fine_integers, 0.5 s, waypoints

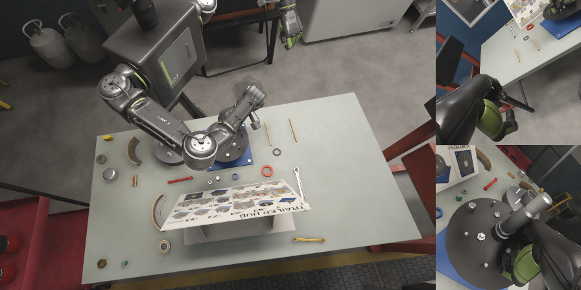R 307 -33 921, 2 0 -100, -72 -69 -2, 5, tips 18 32 106, 18 60 107, 7 43 73, -10 40 65, -21 39 59. L 318 403 1014, 1 1 -100, -76 65 0, 8, tips 18 -30 106, 18 -63 108, 7 -43 74, -10 -40 66, -22 -39 60. Base. Camera 580 -361 1761, -31 27 -91, 83 55 -11
30722,-3337,92078,-28811,12235,-294,459,1770,3224,10591,1817,6029,10699,651,4337,7291,-977,4016,6523,-2141,3899,5893,31794,40329,101444,-13150,28449,56,773,1770,-3050,10637,1766,-6328,10792,659,-4316,7367,-982,-3983,6642,-2163,-3886,5982,0,0,0

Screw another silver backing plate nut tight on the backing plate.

30752,-3266,92138,-22655,21893,-241,0,1864,4765,9899,2088,4863,10096,655,4351,6775,-968,4037,5960,-2094,3943,5416,31833,40234,101471,-13153,28480,22,741,1770,-2973,10629,1808,-6252,10743,656,-4320,7380,-1001,-3991,6616,-2140,-3894,5849,2,2,4
